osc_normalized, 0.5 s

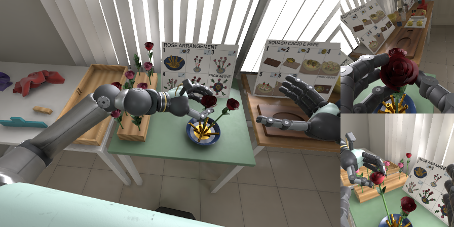R 461 -217 407, 54 84 -7, 84 -52 14, 126, tips 0 -75 145, 23 74 147, 0 74 147, -23 74 147. L 495 -41 328, 44 -84 -32, -90 -38 -22, 41, tips 0 30 145, 23 -20 146, 0 -29 146, -23 -7 146. Base. Camera 126 13 738, 59 11 -80, 18 -98 0

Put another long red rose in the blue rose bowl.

[0.000, 0.000, 0.000, 0.000, 0.000, 0.000, -1.00, 0.000, 0.000, 0.000, 0.000, 0.000, 0.000, 0.000, 0.000, 0.000, 0.000, 0.000, 0.000, 0.020, -0.011, -0.074, 0.000, 0.000, 0.000, 0.58, 0.000, 0.000, 0.000, 0.000, 0.000, 0.000, 0.000, 0.000, 0.000, 0.000, 0.000, 0.000, 0.000, 0.000, 0.000]
